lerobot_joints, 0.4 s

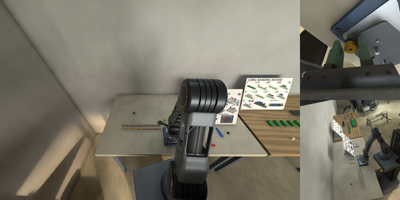R joints 18 19 144 0 17 -66, 316 -84 930, 0 0 -100, 74 -67 0, 32. Torso joints 582. Base. Camera 20 145 1615, 71 -19 -68, -26 -97 0
{"j1.pos": 18.2, "j2.pos": 19.3, "j3.pos": 144.0, "j4.pos": -0.1, "j5.pos": 16.6, "j6.pos": -65.7, "grip.pos": 34, "t1.pos": 582.2, "forward.pos": 0.0, "left.pos": 0.0, "turn_left.pos": 0.0}

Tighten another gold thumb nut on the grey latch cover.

{"j1.pos": 18.2, "j2.pos": 19.5, "j3.pos": 144.0, "j4.pos": 0.4, "j5.pos": 16.4, "j6.pos": -120.3, "grip.pos": 34, "t1.pos": 582.2, "forward.pos": -0.1, "left.pos": 0.0, "turn_left.pos": 0.0}
